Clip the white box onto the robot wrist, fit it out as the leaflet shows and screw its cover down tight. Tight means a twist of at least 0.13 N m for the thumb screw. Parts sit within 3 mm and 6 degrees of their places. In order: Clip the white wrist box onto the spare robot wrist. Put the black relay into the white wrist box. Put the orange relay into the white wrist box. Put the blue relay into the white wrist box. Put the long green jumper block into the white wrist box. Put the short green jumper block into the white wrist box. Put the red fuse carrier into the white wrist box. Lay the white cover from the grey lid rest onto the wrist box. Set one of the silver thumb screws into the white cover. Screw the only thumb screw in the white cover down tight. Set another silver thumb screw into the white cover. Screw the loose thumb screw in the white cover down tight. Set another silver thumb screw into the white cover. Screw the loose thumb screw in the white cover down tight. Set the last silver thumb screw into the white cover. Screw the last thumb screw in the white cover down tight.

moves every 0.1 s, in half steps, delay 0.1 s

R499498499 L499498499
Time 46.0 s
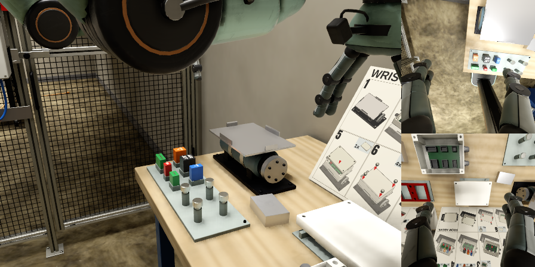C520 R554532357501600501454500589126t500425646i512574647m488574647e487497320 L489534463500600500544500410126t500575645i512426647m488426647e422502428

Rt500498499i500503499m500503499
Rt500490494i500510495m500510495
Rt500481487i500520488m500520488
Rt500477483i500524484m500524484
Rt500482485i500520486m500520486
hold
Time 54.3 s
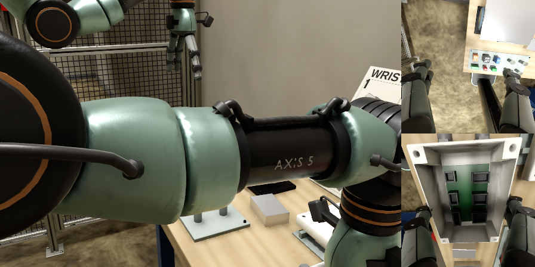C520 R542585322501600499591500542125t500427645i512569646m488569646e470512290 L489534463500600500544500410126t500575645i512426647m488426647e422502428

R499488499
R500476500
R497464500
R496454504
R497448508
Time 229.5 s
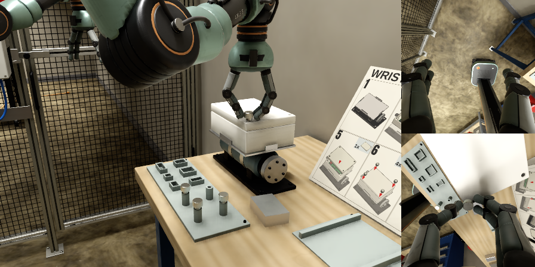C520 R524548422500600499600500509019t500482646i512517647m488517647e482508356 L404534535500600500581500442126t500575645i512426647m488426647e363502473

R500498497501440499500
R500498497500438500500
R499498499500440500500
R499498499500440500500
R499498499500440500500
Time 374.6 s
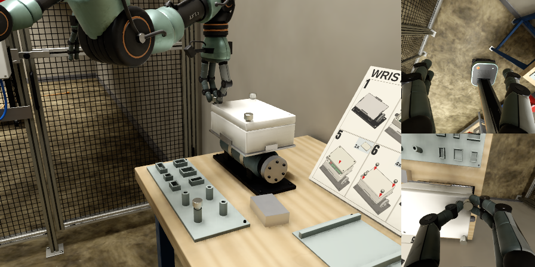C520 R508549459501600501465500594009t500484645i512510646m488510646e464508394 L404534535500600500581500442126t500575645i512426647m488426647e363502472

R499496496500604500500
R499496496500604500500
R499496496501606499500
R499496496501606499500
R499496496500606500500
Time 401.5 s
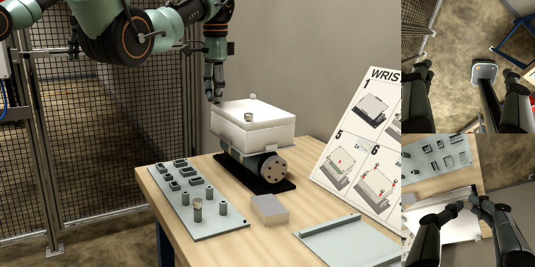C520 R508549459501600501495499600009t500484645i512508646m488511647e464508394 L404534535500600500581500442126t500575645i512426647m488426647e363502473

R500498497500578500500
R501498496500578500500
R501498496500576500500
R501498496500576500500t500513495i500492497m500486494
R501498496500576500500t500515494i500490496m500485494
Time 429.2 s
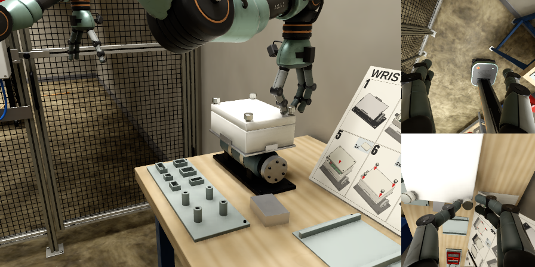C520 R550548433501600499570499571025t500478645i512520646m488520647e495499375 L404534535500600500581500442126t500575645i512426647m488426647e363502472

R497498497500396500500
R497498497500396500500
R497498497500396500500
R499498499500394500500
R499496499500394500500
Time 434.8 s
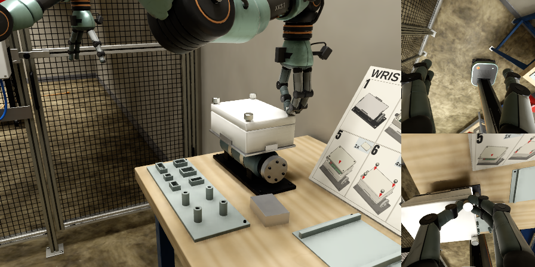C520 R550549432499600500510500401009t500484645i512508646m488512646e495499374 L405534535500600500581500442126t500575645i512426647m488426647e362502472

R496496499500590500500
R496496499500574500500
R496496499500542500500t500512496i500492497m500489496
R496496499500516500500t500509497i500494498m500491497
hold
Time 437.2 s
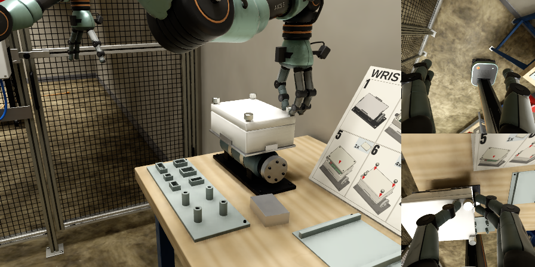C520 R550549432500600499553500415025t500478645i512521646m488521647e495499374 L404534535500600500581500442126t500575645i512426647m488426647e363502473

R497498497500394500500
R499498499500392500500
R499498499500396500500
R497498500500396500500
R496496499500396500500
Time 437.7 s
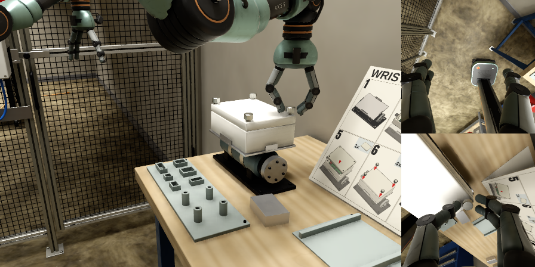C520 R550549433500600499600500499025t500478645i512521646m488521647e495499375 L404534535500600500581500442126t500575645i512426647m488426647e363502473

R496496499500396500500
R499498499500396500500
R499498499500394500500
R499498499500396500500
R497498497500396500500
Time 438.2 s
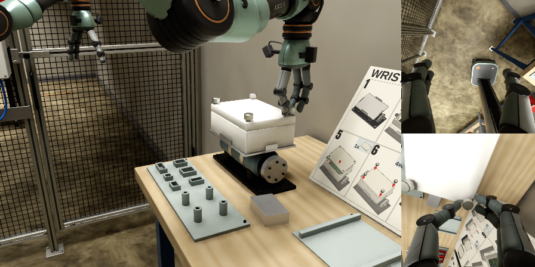C520 R549549433501600500555500583025t500478645i512521646m488521647e495499375 L404534535500600500581500442126t500575645i512426647m488426647e363502472

R499498499501396499500
R499498499501396499500
R499498499500396500500
R499496499500396500500
R499496499500396500500
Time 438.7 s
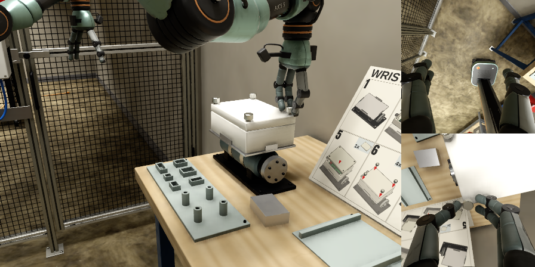C520 R549549433501600501460499592025t500478645i512521646m488521647e495499374 L404534535500600500581500442126t500575645i512426647m488426647e363502472

R497498497499396499500
R496498499499396499500
R497498500500396500500
R497496500500394500500
R499496499500394500500
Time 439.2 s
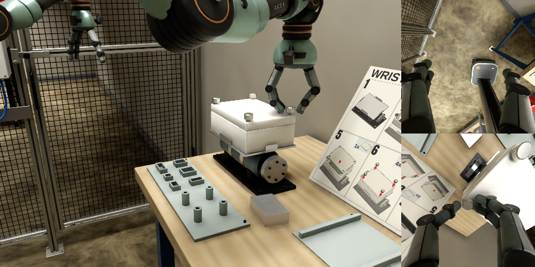C520 R549548433500600501401500517025t500478645i512521646m488521647e495499375 L404534535500600500581500442126t500575645i512426647m488426647e363502472

R499498499500398500500
R499498499500410500500
R499498499500424500500
R497496497500456500500
R497496497501484499500
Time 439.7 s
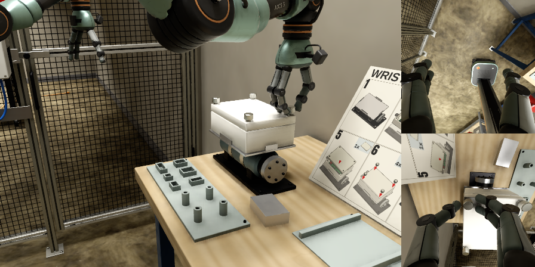C520 R549548432499600500416499446025t500478645i512521646m488521647e495499375 L404534535500600500581500442126t500575645i512426647m488426647e363502472

hold
R499498499
Rt500504500i500496500m500496500
Rt500505500i500495500m500495500
Rt500505500m500495500
Rt500505500i500495500m500495500
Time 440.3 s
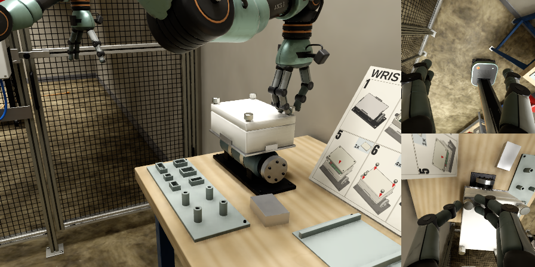C520 R549548432499600501416500445018t500482645i512517646m488517647e495499374 L404534535500600500581500442126t500575645i512426647m488426647e363502473

Rt500502500i500495500m500495500
Rt500499500i500495500m500495500
Rt500499500i500495500m500495500
Rt500504498i500498499m500498499
Rt500512496i500495498m500495498
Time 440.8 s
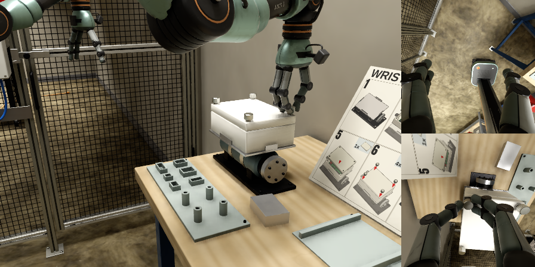C520 R549548432499600501416500445013t500482646i512512647m488512647e495499374 L404534535500600500581500442126t500575645i512426647m488426647e363502472

Rt500517493i500491496m500491496
R497498500500506500500t500518493i500490496m500489495
R496498499500532500500i500489495m500488495
R496496496500560500500i500488495
R496498496500582500500
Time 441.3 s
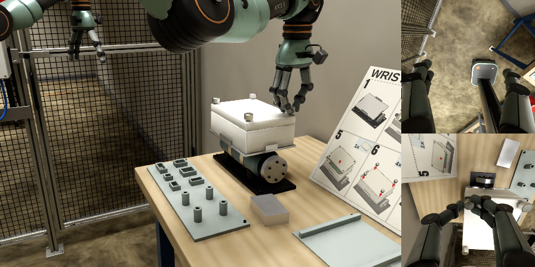C520 R549549433499600501411500455009t500486645i512512646m488512646e495499375 L405534535500600500581500442126t500575645i512426647m488426647e363502473

R497498497500596500500
R496496499500604500500
R496498499501606501500
R496498499501604501500
R496496499500602500500
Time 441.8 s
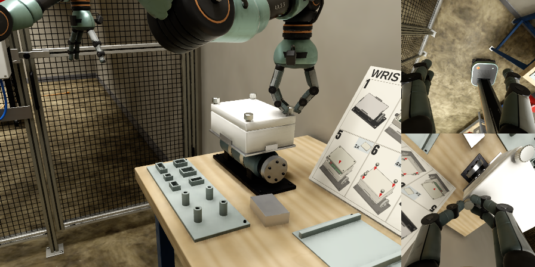C520 R549549433500600502414499551009t500485645i512512646m488511646e495499374 L405534535500600500581500442126t500575645i512426647m488426647e363502472

R494496500500604500500
R494496500500604500500
R497496500500604500500
R496496501500604500500
R496496501501604499500
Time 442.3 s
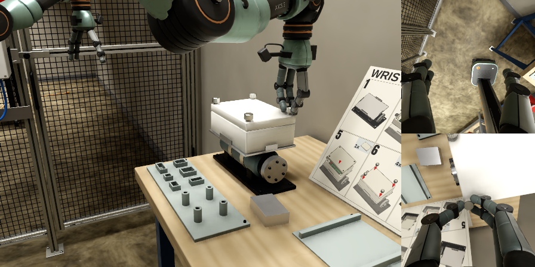C520 R549549433501600500495500600009t500486645i512512646m488511646e495499375 L405534535500600500581500442126t500575645i512426647m488426647e363502472

R499496501501604499500
R499496501500604500500
R499496501500606500500
R499496501501604499500
R500496500501606499500
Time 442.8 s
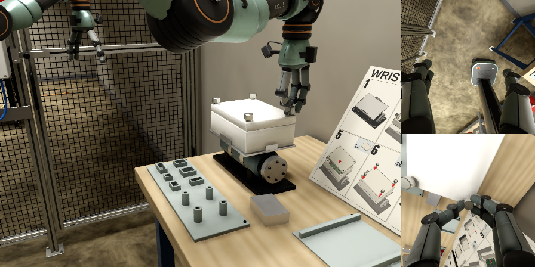C520 R549549433501600499574500567009t500485645i512512646m488511646e495499375 L404534535500600500581500442126t500575645i512426647m488426647e363502473

R500496500500602500500
R500496500500606500500
R500496500501604499500
R500496497501604499500
R500496497500604500500
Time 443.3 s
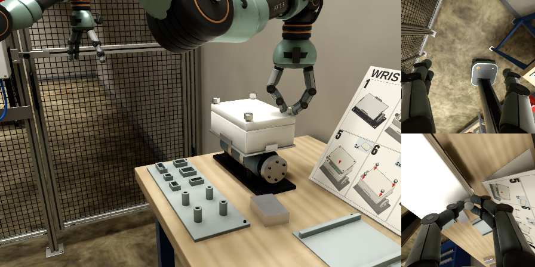C520 R549549433500600499596500473009t500486645i512512646m488511646e495499375 L404534535500600500581500442126t500575645i512426647m488426647e363502473

R500498497500604500500
R500496497500606500500
R500496497500604500500
R499496496500606500500
R499496496499604499500
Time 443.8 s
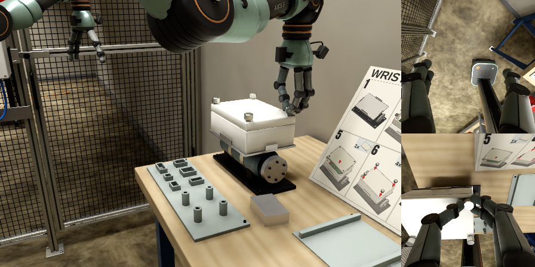C520 R549549433499600500521500402009t500485645i512512646m488511646e495499374 L404534535500600500581500442126t500575645i512426647m488426647e363502473

R499498496500592500500
R499498496500574500500
R499498496500544500500
hold
hold
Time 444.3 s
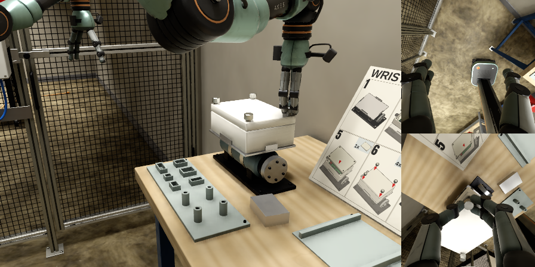C520 R549549433499600501457500410009t500485645i512512646m488511646e495499374 L404534535500600500581500442126t500575645i512426647m488426647e362502472

Rt500512495i500491496m500492497
Rt500504499i500497499m500497499
Rt500499500i500501500m500501500
Rt500498500i500502500m500502500
R497498497t500497500i500503500m500503500
Rt500496500i500504500m500505500
Rt500495499i500506500m500508500
Rm500506500
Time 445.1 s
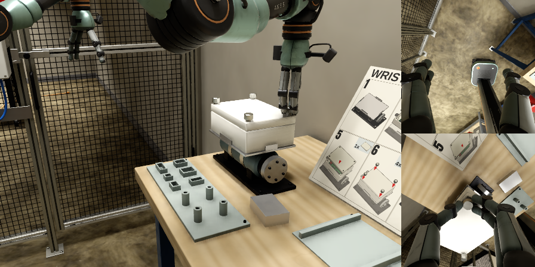C520 R549549432499600500458500409018t500480646i512516646m488515646e495499374 L404534535500600500581500442126t500575645i512426647m488426647e363502473

Rt500499500i500504500
hold
R499498499500496500500
R499498499500470500500
R499498499500440500500
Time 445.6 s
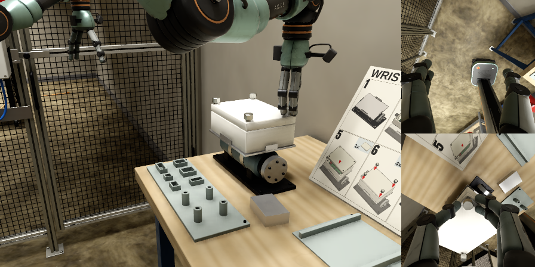C520 R549549432499600500459500409025t500478646i512520646m488520646e495499374 L404534535500600500581500442126t500575645i512426647m488426647e363502473

R499498499500416500500
R499496499500400500500
R497496497500398500500
R497496497500396500500
R499498499500396500500
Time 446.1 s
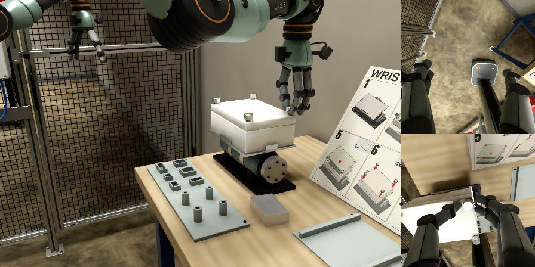C520 R550549432499600499545500411025t500479646i512520646m488520646e495499375 L404534535500600500581500442126t500575645i512426647m488426647e363502473

R499498499501396499500
R497498500501396499500
R497496497500396500500
R497496497500396500500
R499498499500396500500
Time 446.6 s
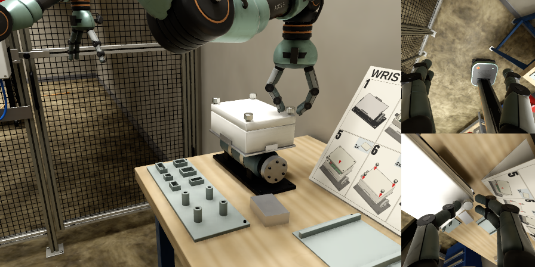C520 R550548432500600499599500488025t500479646i512520646m488520646e495499374 L404534535500600500581500442126t500575645i512426647m488426647e363502472

R497498500500394500500
R497498500500396500500
R497498497500396500500
R497498497500396500500
R497496497500396500500
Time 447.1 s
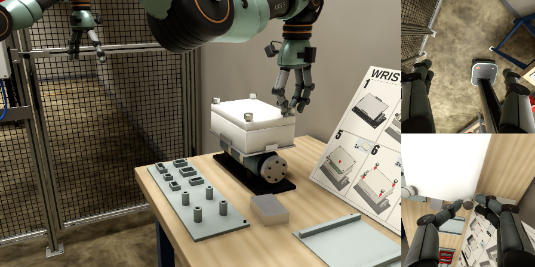C520 R549549433501600500564500577025t500479646i512520646m488520646e495499374 L404534535500600500581500442126t500575645i512426647m488426647e363502473

R497496500500394500500
R499498499501396499500
R499498499501396499500
R499498499500396500500
R499498499500396500500
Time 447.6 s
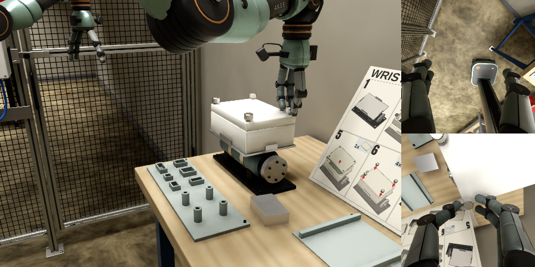C520 R549548433501600501470499595025t500479646i512520646m488520646e495499374 L404534535500600500581500442126t500575645i512426647m488426647e363502473

R497498500500396500500
R499498499499394499500
R499496499499396499500
R496496499500398500500
R496498499500396500500
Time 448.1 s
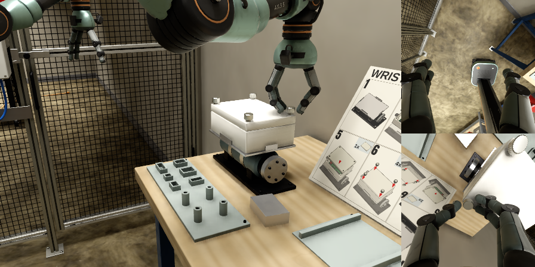C520 R549548433500600501404500527025t500479646i512520646m488520646e495499375 L404534535500600500581500442126t500575645i512426647m488426647e363502473

R497498497500398500500
R499498499500410500500
R499498499500426500500
R497498500500456500500
hold
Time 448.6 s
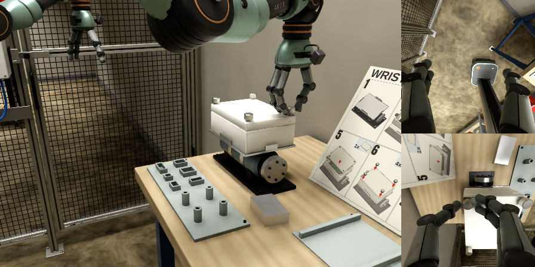C520 R549548432499600500415499448025t500479646i512520646m488520646e495499375 L404534535500600500581500442126t500575645i512426647m488426647e363502472

R499496499500498500500
hold
R499498499
Rt500505500i500496500m500496500
Ri500495500m500495500
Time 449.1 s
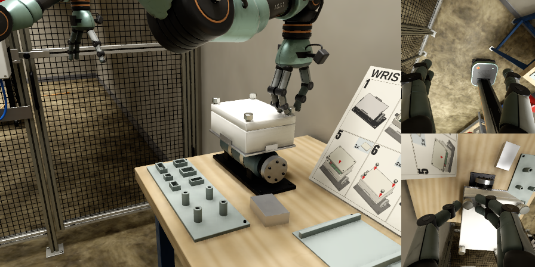C520 R549548432499600500416499446023t500479646i512520646m488520646e495499375 L404534535500600500581500442126t500575645i512426647m488426647e363502472

Rt500505500
Ri500495500m500495500
Rt500500499i500495500m500495500
Ri500495500m500495500
Ri500495500m500495500
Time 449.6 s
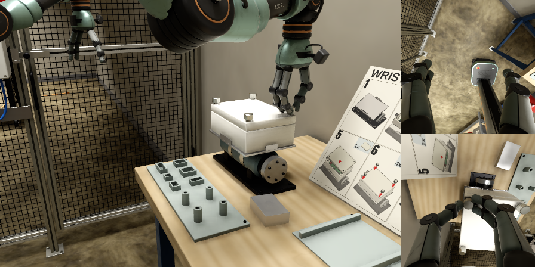C520 R549548433499600500416499446014t500482645i512513647m488513647e495499375 L404534535500600500581500442126t500575645i512426647m488426647e363502472

Ri500499500m500498500
Rt500506498i500496498m500497498
Rt500513495i500492496m500493496
R499498499501504499500t500515495i500491496m500491496
R497496497501530499500t500513495i500491496
R497496497500560500500i500490496
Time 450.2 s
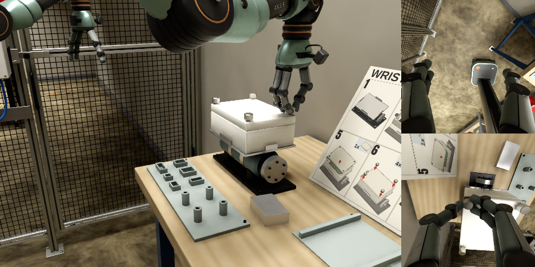C520 R549549433499600501414500449009t500484645i512511646m488510646e495499374 L404534535500600500581500442126t500575645i512426647m488426647e363502473

R497496497500586500500
R497496497500598500500t500513495
R497496497500604500500
R497496497500602500500t500514494i500489495m500491496
R497498497500604500500m500490496
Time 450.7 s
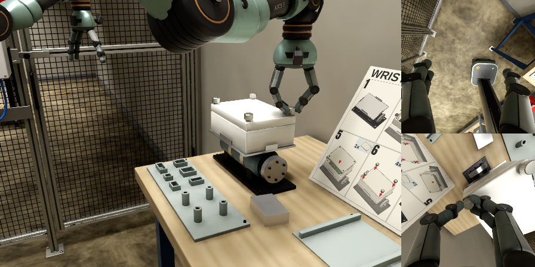C520 R549549433500600501405500533009t500484645i512511646m488510646e495499375 L405534535500600500581500442126t500575645i512426647m488426647e363502472

R496498499500604500500
R496496499500604500500
R496496499500606500500
R496496499500606500500
R496496499500606500500
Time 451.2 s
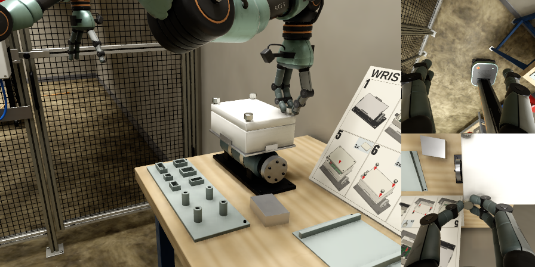C520 R549549433501600500476500597009t500484645i512511646m488510646e495499375 L405534535500600500581500442126t500575645i512426647m488426647e363502472

R497496500501604499500
R497496500501606499500
R497496500500604500500
R497496500500606500500
R497496500500604500500
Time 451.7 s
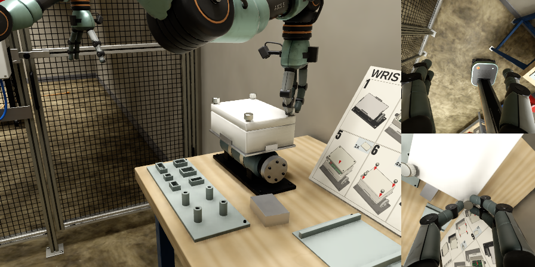C520 R550549433501600499568500574009t500484645i512511646m488510646e495499375 L404534535500600500581500442126t500575645i512426647m488426647e363502472

R497496500500606500500
R499496499501604499500
R499496499501604499500
R499496499500602500500
R500496500500606500500
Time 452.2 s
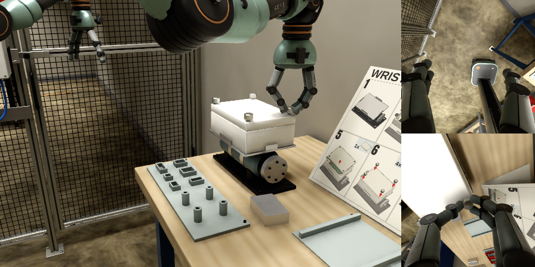C520 R550549432500600499599500484009t500484645i512511646m488510646e495499375 L404534535500600500581500442126t500575645i512426647m488426647e363502473

R500496500500606500500
R500496500500604500500
R500498500500604500500
R500498500501606499500
R499496499501604499500
